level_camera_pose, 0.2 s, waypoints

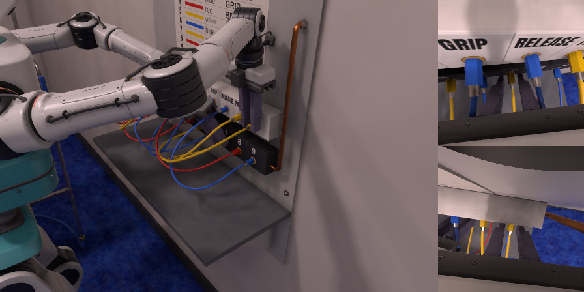R 86 444 822, 9 99 7, 61 0 -79, 25. L 8 551 918, 50 86 6, 58 -28 -77, 29. Camera 687, 0 53 85, 100 -1 0
R521611455509599507561500421025 L502638480550586506558472423029

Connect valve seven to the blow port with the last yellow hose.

R521609455508599506561500421026 L500636479550587506558472423029
